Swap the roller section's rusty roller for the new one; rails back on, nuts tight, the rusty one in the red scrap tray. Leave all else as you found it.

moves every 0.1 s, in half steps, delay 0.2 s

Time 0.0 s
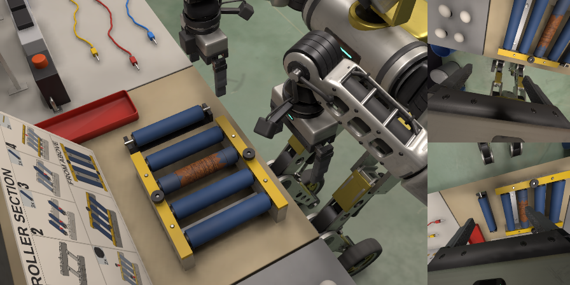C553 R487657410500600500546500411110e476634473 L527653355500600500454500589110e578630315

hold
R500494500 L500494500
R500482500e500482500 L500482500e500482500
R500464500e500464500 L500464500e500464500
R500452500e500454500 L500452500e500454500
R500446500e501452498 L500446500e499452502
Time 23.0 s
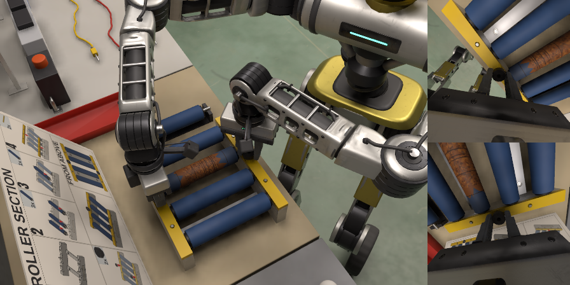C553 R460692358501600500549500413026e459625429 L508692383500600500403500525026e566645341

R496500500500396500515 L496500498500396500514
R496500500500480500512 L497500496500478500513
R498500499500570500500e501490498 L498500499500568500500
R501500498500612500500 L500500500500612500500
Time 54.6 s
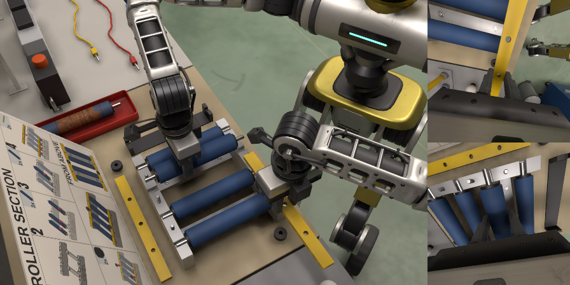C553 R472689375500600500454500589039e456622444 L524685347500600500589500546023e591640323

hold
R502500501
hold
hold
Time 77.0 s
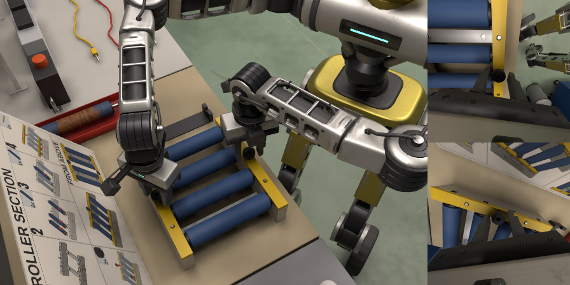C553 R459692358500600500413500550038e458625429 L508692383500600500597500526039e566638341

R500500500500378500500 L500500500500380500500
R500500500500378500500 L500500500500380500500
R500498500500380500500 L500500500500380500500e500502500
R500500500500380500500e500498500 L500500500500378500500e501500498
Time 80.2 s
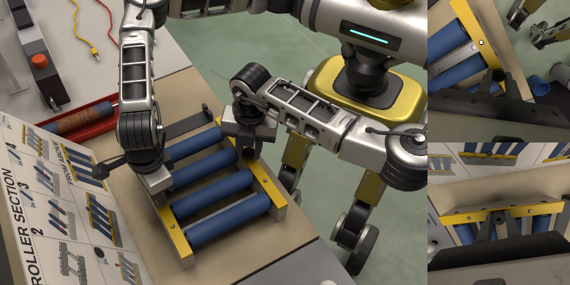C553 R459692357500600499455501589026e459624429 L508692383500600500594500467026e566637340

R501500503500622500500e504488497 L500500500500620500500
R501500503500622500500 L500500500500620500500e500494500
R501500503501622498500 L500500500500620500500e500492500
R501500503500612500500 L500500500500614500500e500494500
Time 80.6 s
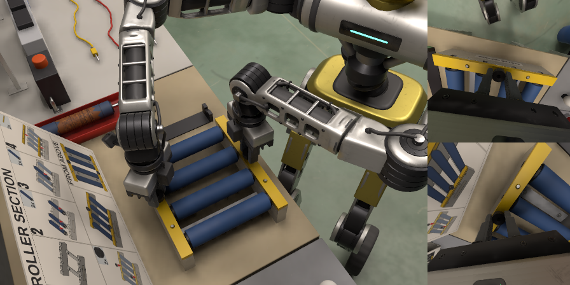C553 R459692358499600500542500591026e459622429 L508692383500600500534500406026e566637340

R501500503500572500500 L500500500500572500500
L500500500500526500500
hold
hold
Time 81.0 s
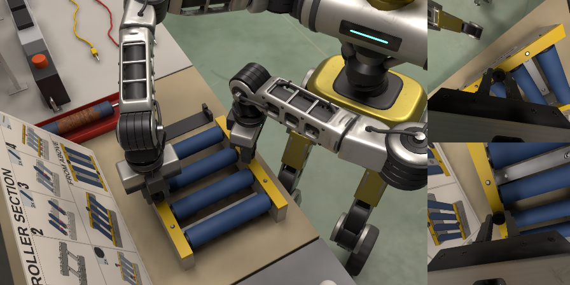C553 R459692358500600500592500540026e459620428 L508692383500600500463500407026e566636340

R500500500500450500514 L500500500500450500515
R500500500500402500513 L500500500500402500512
R500500500500382500500 L500500500500382500500
R499500502500382500500 L500500500500382500500e500498500
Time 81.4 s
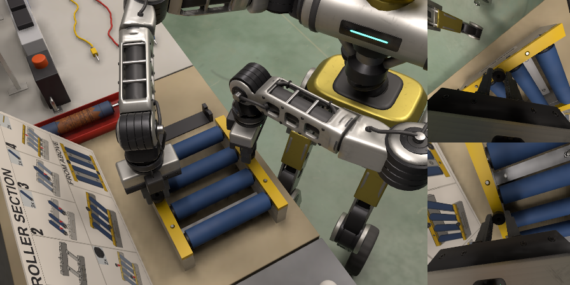C553 R459692358500600500592500539026e459621428 L508692383500600500462500407026e566637340

R501500503500382500500 L500500500500382500500e500498500
R502500501500382500500 L500500500500382500500
R501500498500382500500 L502502501500380500500
R498500499500382500500 L500500500500380500500e500500500
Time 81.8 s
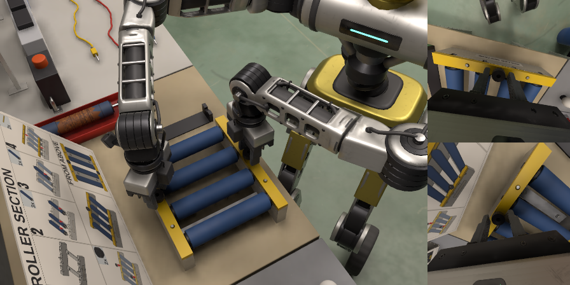C553 R459692358500600500520500598039e459622429 L508692383500600500556500417038e567637340

R500500500500382500500 L499500502500382500500e496496503
R500500500500382500500 L499500502500382500500
R500500500500380500500 L500500500500382500500
R500500500500380500500 L501498498500382500500
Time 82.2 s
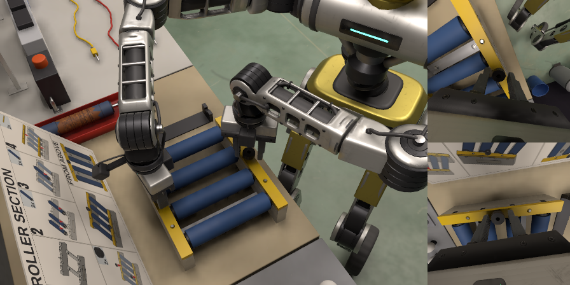C553 R459692358500600500446500584039e458624429 L508692383500600500598500480038e567637340

R500500500500382500500e500500500 L500500500501380498500
R500502500500382500500e500498500 L500500500500380500500
R500500500500382500500 L500500500500382500500
R500500500500382500500 L500500500500382500500e500502500
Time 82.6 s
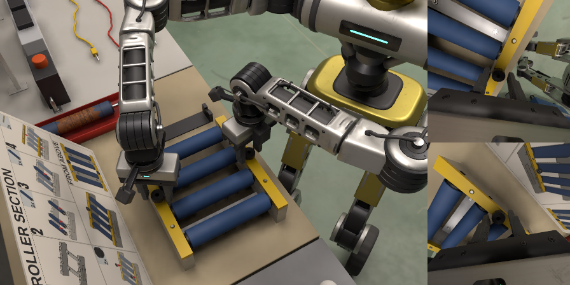C553 R459692358500600500400500500039e458626429 L508692383500600500570500571038e567639341

R500500500500382500500 L500502500500382500500
R500500500500382500500 L500500500500382500500
R500500500500382500500 L502500501500380500500e500504500
R500500500501382498500e500500500 L500500500500380500500e500502500
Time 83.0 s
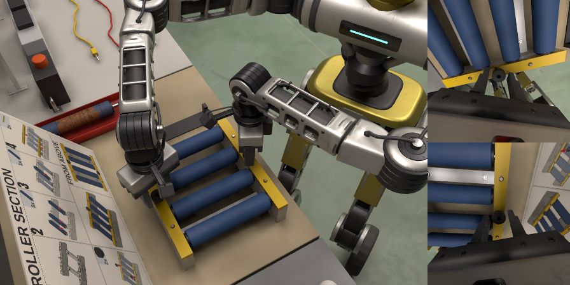C553 R459692358500600500428500431039e458627429 L508692383500600500501500600038e566640341

R500500500501382498500e501498498 L500500500500382500500e500504500
R501500498500382500500 L500500500502382501500
R500500500500382500500 L500500500500382500500
R500498500500380500500 L500500500500382500500
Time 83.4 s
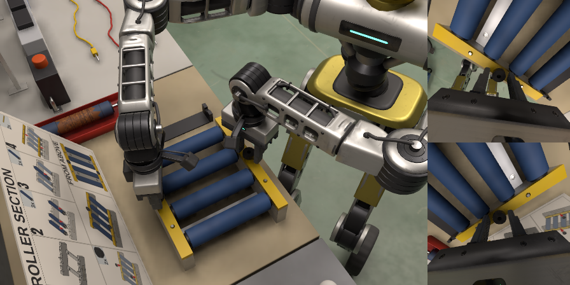C553 R459692358500600500508500400039e458628429 L508692383500600500423501564038e566641341

R499500502500380500500 L500500500500380500500
R500500500500390500481e500498500 L500500500500388500481e502504501
R500500500500432500500 L500500500500432500500
R497500501500484500500 L500500500500484500500
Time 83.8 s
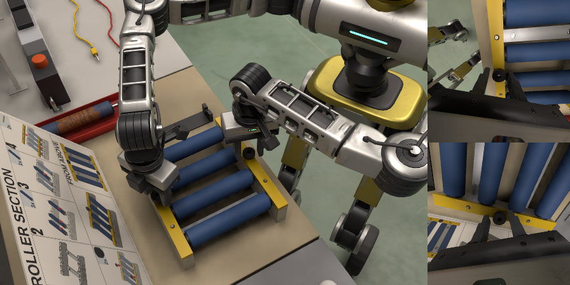C553 R459692358500600500588500452039e458629430 L508692383500600500404500470038e567644341

R498500499500546500500 L500500500500546500500
R498500499500594500500 L500500500500594500500
R498500499500616500490 L500500500500616500492
R497500501500622500500 L502502501500618500500
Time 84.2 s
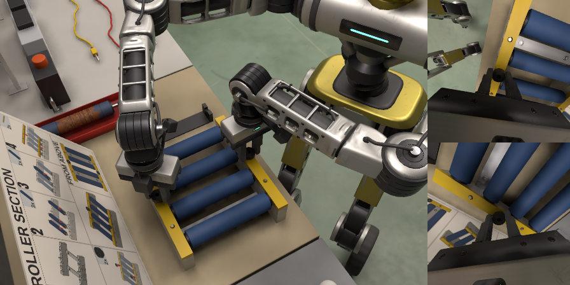C553 R460692358500600500594500467027e458629429 L508692383500600500410500456026e567643341

R497500501500622500500e500492500 L502502501500618500500e499488497
R497500501502622501500e501490498 L502502501500620500500e499486497
R497500501502622501500e500494500 L502502501500620500500e499490497
R496500503500622500500e500494500 L502502501500620500500
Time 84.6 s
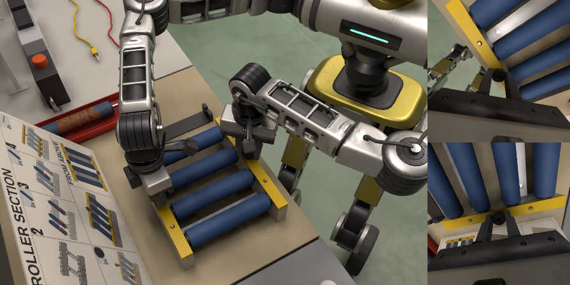C553 R460692358501600500536500407026e458628429 L508692383500600500408500539026e566642341

R496500503502622501500 L502502501500618500500
R496502503502622501500 L500502500500618500500
R498500504500622500500 L502502501500620500500
R497500505502622501500 L502502501500620500500
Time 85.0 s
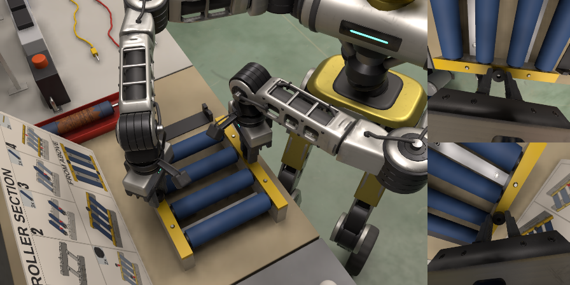C553 R460692357501600500461500408026e458627429 L508692383500600500462500593026e566640341

R497500505502622501500 L500502500500618500500
R497502505500622500500e502490501 L500502500500618500500e500490500
R498502504501620498500e503488499 L500502500500620500500e500488500
R500502504503620499500 L501502498500620500500
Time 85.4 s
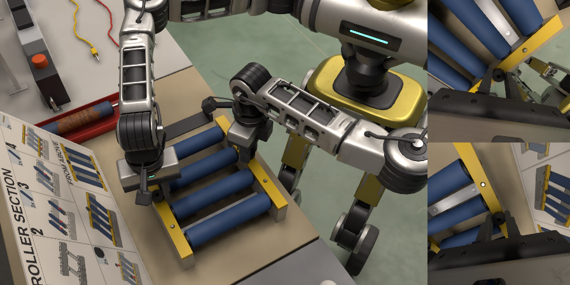C553 R459692357500600499401500483026e458627429 L508692383500600500557500582026e567639341

R500502504501622498500 L501502498500618500500
R500502504501622498500 L500502500498618499500
R500502504501622498500 L500502500498620499500
R501500503501622498500 L500502500500620500500e500494500
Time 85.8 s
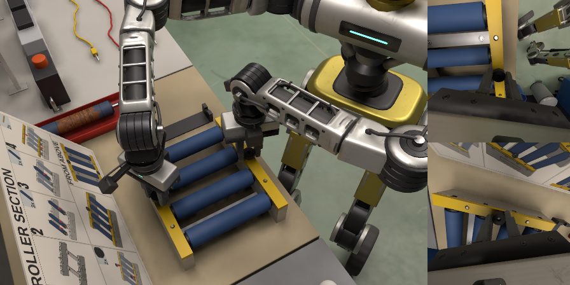C553 R459692357499600499424500565026e458625429 L508692383500600500600500508026e567638340

R501500503501622498500 L500502500500618500500e501490498
R501500503501620498500e503490499 L500500500500618500500
R501500503499620497500 L500500500500620500500
R502500501500620500500 L500500500500620500500
